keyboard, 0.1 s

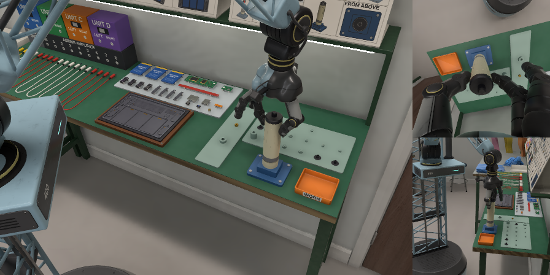R 140 598 724, -2 100 3, -70 -4 72, 38, tips 0 -33 175, 30 94 176, 0 29 177, -30 95 176. Base. Camera 773, -4 66 75, 100 6 0

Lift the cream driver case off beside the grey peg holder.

> r1 q11 x15
